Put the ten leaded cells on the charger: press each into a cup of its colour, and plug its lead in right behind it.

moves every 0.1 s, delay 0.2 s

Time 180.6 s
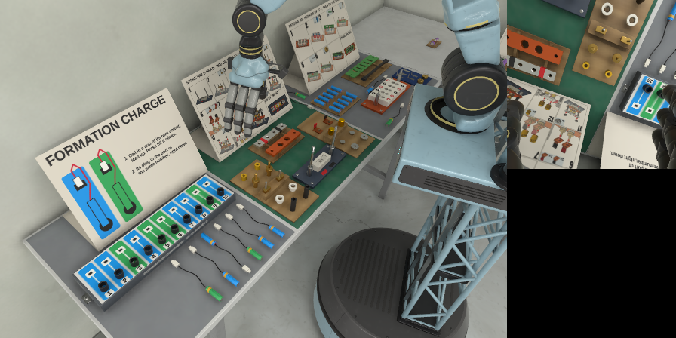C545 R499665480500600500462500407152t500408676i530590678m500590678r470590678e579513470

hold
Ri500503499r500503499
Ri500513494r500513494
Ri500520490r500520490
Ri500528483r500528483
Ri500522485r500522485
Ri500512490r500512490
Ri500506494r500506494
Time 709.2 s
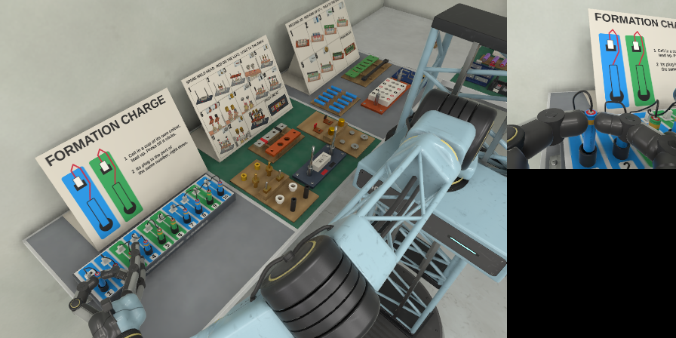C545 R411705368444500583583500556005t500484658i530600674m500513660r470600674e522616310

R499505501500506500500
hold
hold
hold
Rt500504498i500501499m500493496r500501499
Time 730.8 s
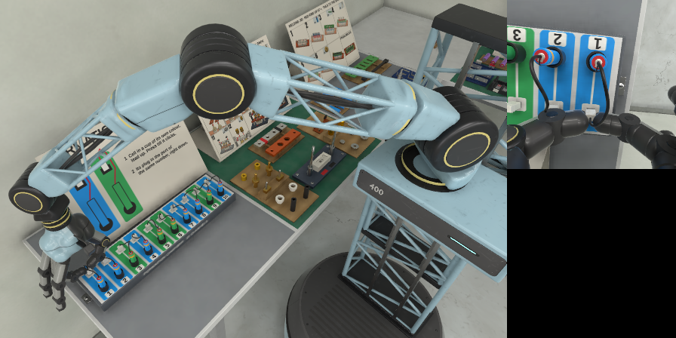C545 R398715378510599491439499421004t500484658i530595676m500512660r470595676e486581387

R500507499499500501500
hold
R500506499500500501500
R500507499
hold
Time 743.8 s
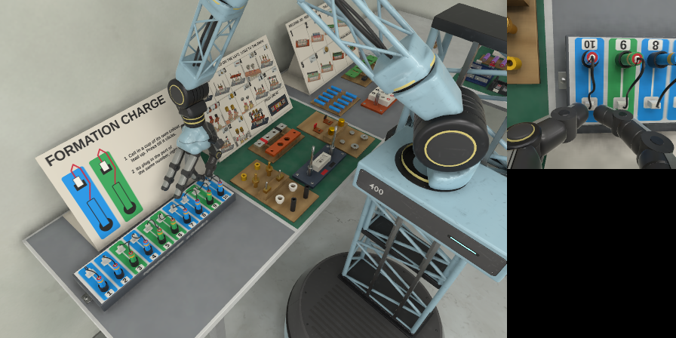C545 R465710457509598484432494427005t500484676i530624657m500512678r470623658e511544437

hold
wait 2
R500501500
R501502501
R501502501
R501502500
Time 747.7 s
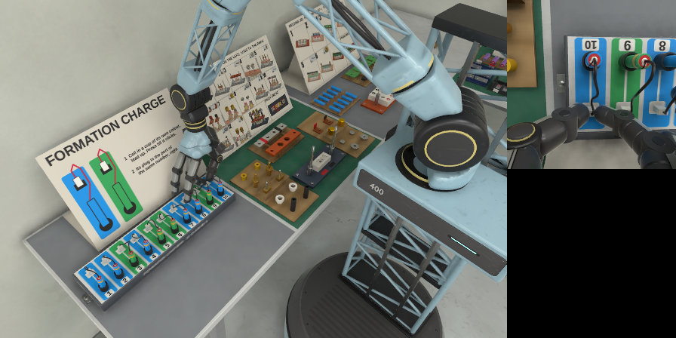C545 R465713457509598484432494427004t500485675i530596676m500513677r470596675e510546438

R500498500t500505498i500502499m500490497r500502499
R500496500t500504499i500508497m500493498r500507496
R500495500i500511495m500494498r500510495
R500495501i500510495m500495498r500510495
R499494501t500503499i500505497r500506497
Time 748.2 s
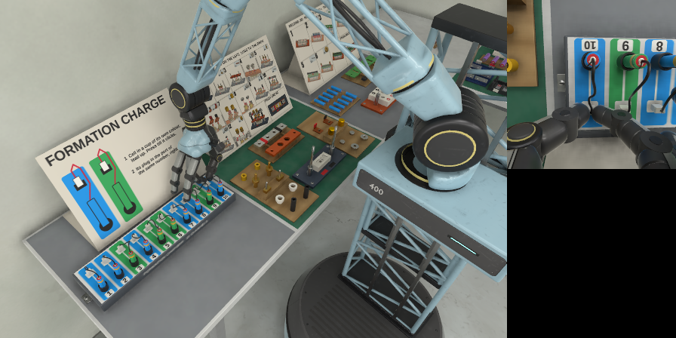C545 R465712457509598484432494427000t500487675i530603673m500509677r470601673e511544438

R498493502t500498501m500503501r500503498
R497494502t500497501i500516489m500505502r500516489
R496495503
R497496502t500498501i500513490r500514489
R499498501i500506495
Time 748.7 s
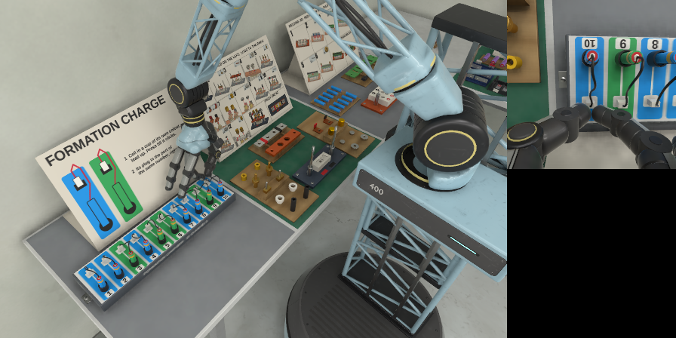C545 R464709458509598484432494427002t500486675i530619662m500512678r470619662e512543438

Ri500504496
R500500500r500504496
hold
hold
R498499499r500504496
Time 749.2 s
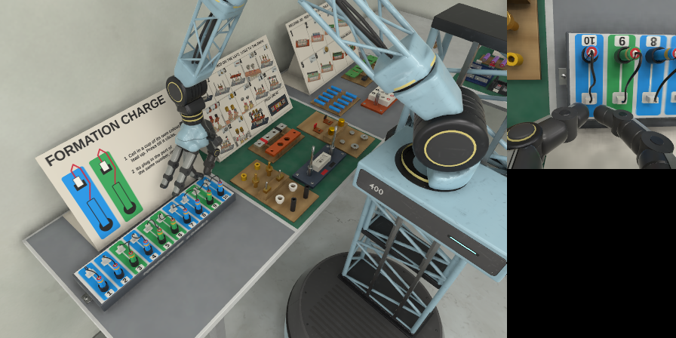C545 R463708458509598484432494427004t500485676i530624657m500513678r470622660e512543437

R495499498
R492499495
R489499492
R488499490
R490501489
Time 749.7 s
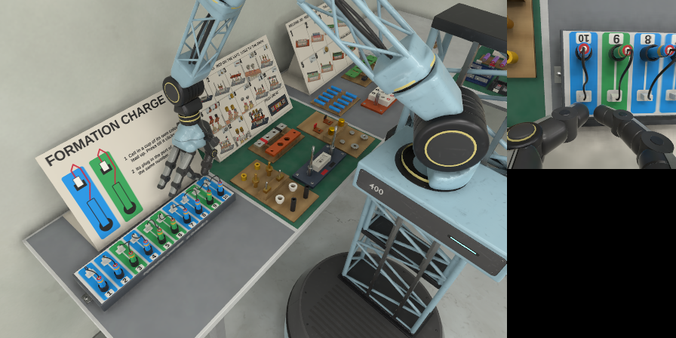C545 R460708456509598484432494427004t500485676i530625657m500513678r470621660e511544436

R492502490
R493502490
R496502491
R500503492
R503503495
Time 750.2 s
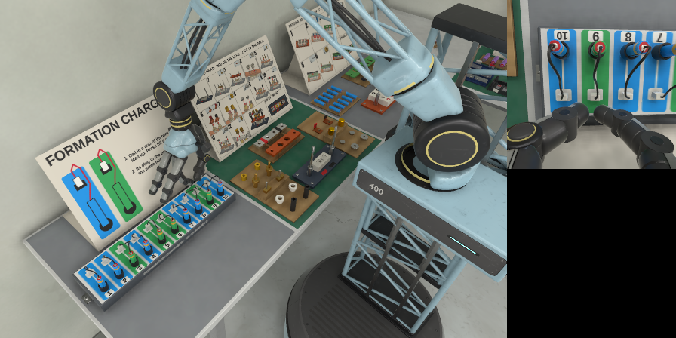C545 R456708451509598484432494427004t500485676i530625657m500513678r470622660e509545433

R503503496
R503503497
R503504498
R503503499
R502501499
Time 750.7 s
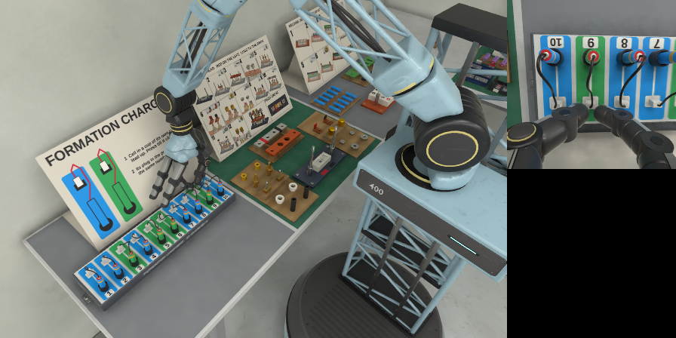C545 R457710449509598484432494427004t500485676i530625657m500513678r470622660e508545433

hold
R500500499
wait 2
R501501501
R502502501
R501503500
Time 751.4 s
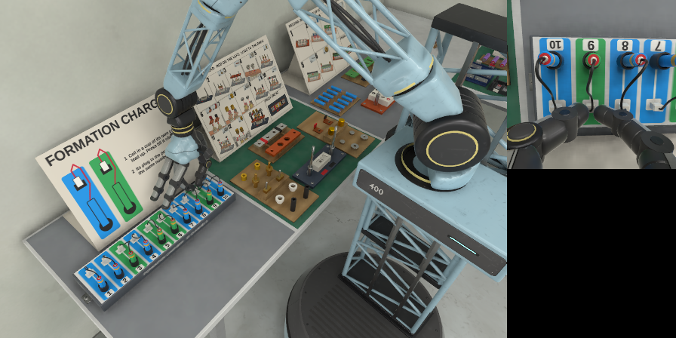C545 R458711448509598484432494427004t500485676i530625657m500513678r470622660e508545433

R500502500
R500503500
R500503500
R500503499
hold
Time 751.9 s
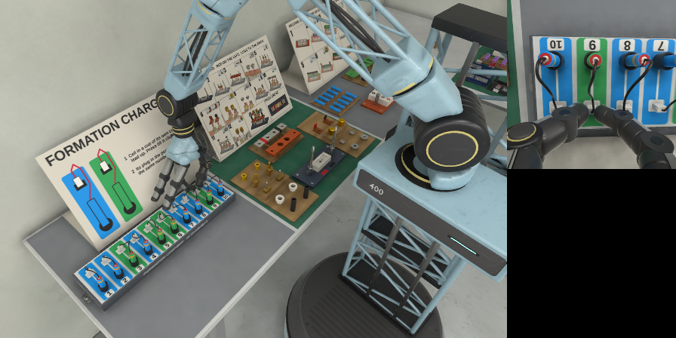C545 R458712449509598484432494427005t500485676i530625657m500513678r470621660e508546433

R500503499
R500504499
R500505499
R500505499
R500505499m500497500
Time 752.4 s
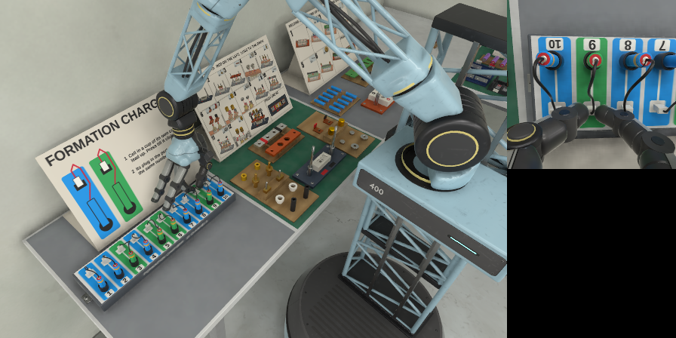C545 R458713449509598484432494427007t500484676i530625657m500515678r470622660e507547433

R500504499t500502499
Rm500496499
R500503499m500495498
hold
Rt500503499m500495498
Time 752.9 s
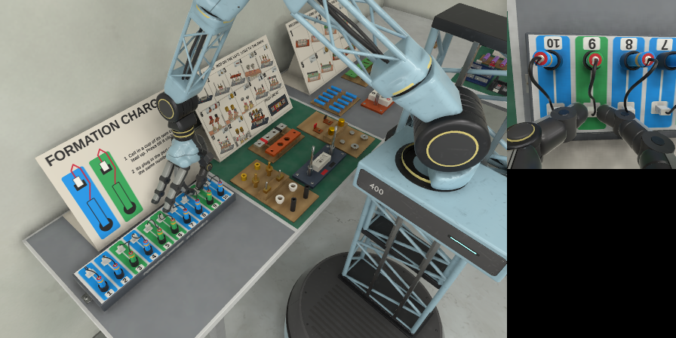C545 R458714448509598484432494427008t500484676i530625657m500515679r470622660e507548433

Rm500494498
R501501499
R501499499
R501497499t500504499m500493497
R501494500
R501493500
R500492500t500505499m500492497
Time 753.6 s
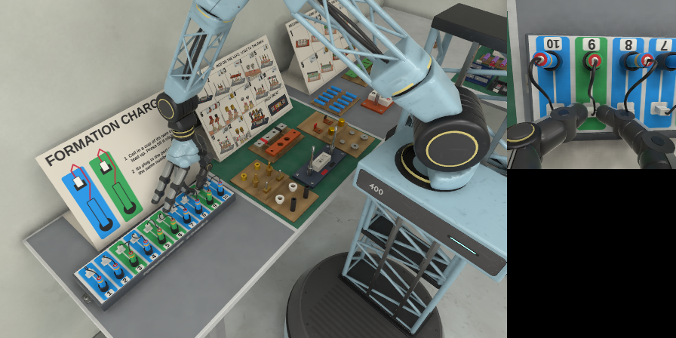C545 R458714448509598484432494427008t500483676i530625657m500515679r470621660e507547433

R499493501
R498494501t500502500m500496499
R498495502t500499500
R497495503t500498500m500503501
R497495503m500504501
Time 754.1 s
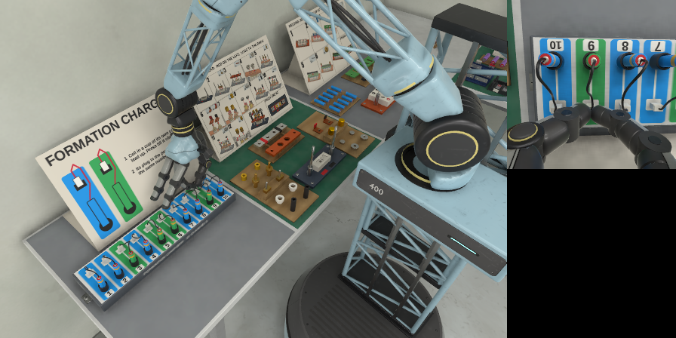C545 R457710449509598484432494427000t500487676i530625657m500508676r470622660e509545433

R497496502
Rm500503501
hold
hold
Rt500496500m500504500
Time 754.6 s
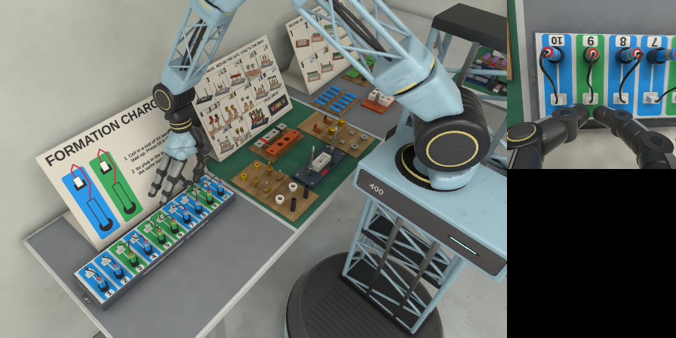C545 R456708450509598484432494427004t500485675i530625657m500513678r470621660e509544433

R501501500t500493500m500506500
R501502500500499500500
R501503500500499501500
R500504500
R501504499500500501500
R501504499
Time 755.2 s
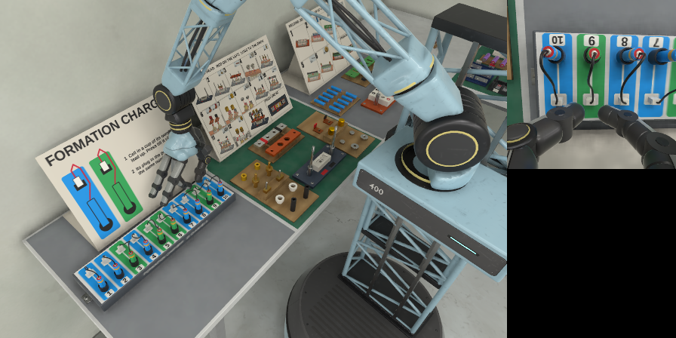C545 R456709450508598484432494427016t500479676i530625657m500518678r470622660e509545433

R501503499500499501500
R502503499e499501497
R502503499e498501496
R501503498e498502498
R501503498e499501500
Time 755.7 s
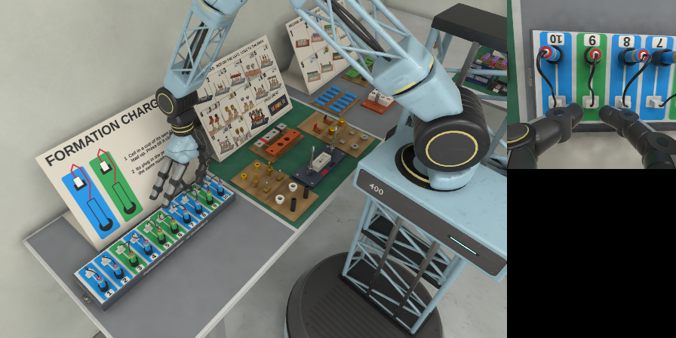C545 R457711449507598484433493426017t500479676i530625657m500519678r470621660e508546433

R501503498e499501500
R501503499e499501500
R501502499e500501500
R501502500e500500501
Re500500501
